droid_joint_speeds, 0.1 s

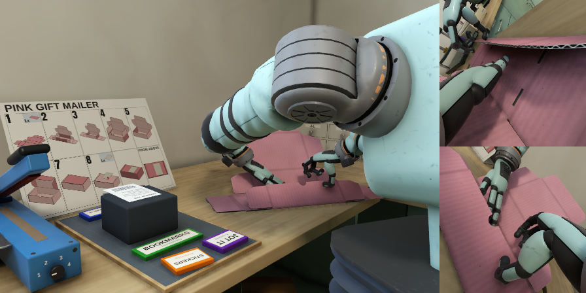R joints 42 37 -42 119 37 -85 67, 515 -81 845, 28 3 -96, 88 38 27, 25, tips 14 13 91, 13 65 91, 5 37 63. L joints 76 21 -55 38 131 -95 -63, 579 53 791, 1 -1 -100, 40 92 -1, 25, tips 47 -87 63, 22 -121 81, 4 -129 85. Torso joints 204. Base. Camera -319 511 1118, 92 -34 -17, -34 -94 1

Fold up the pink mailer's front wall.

[0.03, -0.02, -0.01, -0.11, -0.02, 0.09, -0.05, 0.70, 0.000, 0.000, 0.000, 0.000, 0.000, 0.000, 0.000, 0.000, 0.000, 0.01, -0.02, 0.00, -0.04, 0.00, -0.01, -0.02, 0.88, 0.000, 0.000, 0.000, 0.000, 0.000, 0.000, 0.000, 0.000, 0.000, 0.000, 0.000, 0.000, 0.00]
